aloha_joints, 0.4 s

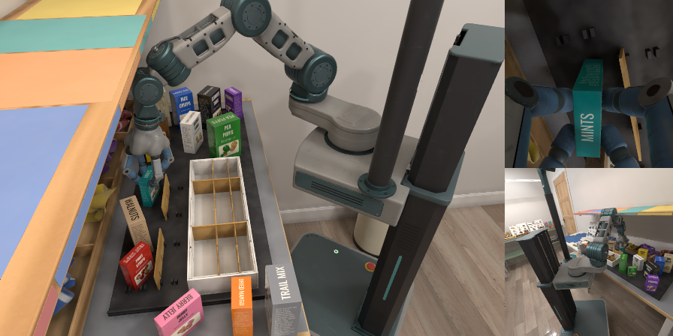R joints 12 -71 41 83 2 47 -101, 485 388 88, 10 12 -99, -93 36 -5, 34, tips 0 -26 156, 26 0 156, 0 27 157, -26 0 156. Torso joints 591. Base. Camera -158 868 704, 42 -66 -62, -85 -53 -1
[0.202, -1.231, 0.712, 1.456, 0.032, 0.817, -1.769, 0.21, 0.000, -0.026, 0.156, 0.026, 0.000, 0.156, 0.000, 0.027, 0.157, -0.026, 0.000, 0.156, 0.591, 0.000, 0.000, 0.000]

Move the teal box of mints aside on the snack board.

[0.303, -1.324, 0.636, 1.493, 0.080, 0.815, -1.630, 0.12, 0.000, -0.015, 0.151, 0.008, 0.000, 0.148, 0.000, 0.007, 0.147, -0.006, 0.000, 0.147, 0.591, 0.000, 0.000, 0.000]
